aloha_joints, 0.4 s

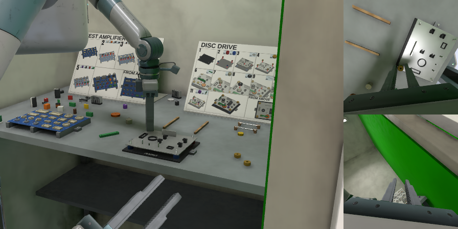R joints -39 37 -36 99 23 74 -148, 221 -215 169, 81 36 46, 59 -43 -69, 30. L joints 69 71 -117 114 60 -52 -139, 389 447 41, 0 0 -100, -23 -97 0, 28. Torso joints 929. Base. Camera 23 -802 512, 32 89 -31, 94 -33 1
[1.210, 1.248, -2.048, 1.982, 1.046, -0.900, -2.427, 0.22, -0.687, 0.643, -0.631, 1.729, 0.409, 1.293, -2.590, 0.24, 0.929, 0.000, 0.000, 0.000]

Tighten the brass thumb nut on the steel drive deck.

[1.103, 1.263, -1.911, 1.980, 1.048, -0.938, -1.475, 0.22, -0.687, 0.643, -0.631, 1.730, 0.409, 1.293, -2.590, 0.24, 0.928, 0.000, 0.000, 0.000]
